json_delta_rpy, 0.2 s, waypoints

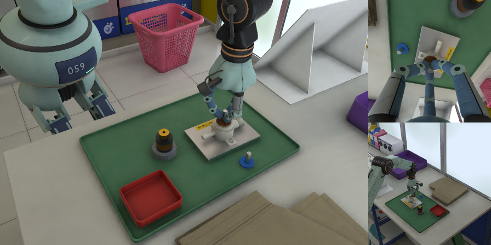R 582 34 97, 0 0 -100, -84 55 0, 6, tips 0 -10 146, 11 6 146, -9 6 147. Camera 822 -419 531, -46 58 -68, 77 64 3

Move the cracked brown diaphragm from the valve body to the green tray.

{"arm": {"position": {"x": 20.7, "y": -44.2, "z": 3.9}, "rotation": {"roll": 0.0, "pitch": 0.1, "yaw": 0.0}, "grip": 0.00, "thumb": {"thumb_x": 0.0, "thumb_y": 10.5, "thumb_z": -5.7}, "index": {"index_x": -13.2, "index_y": -7.3, "index_z": -8.1}, "middle": {"middle_x": 14.0, "middle_y": -8.1, "middle_z": -8.9}}}
